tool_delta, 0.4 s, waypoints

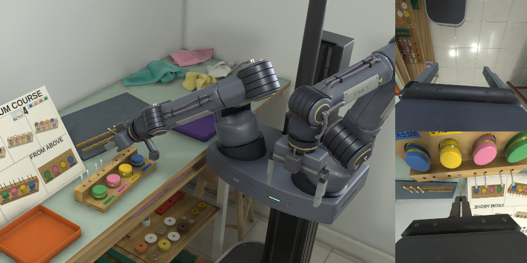R -224 860 1310, -67 65 37, -48 0 -88, 4. L 260 713 932, 0 100 0, 79 0 -61, 110. Base. Camera 977, 3 52 85, 100 -5 0

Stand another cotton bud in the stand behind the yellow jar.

R505500504500500500496 L500500500500500500500 B500500500
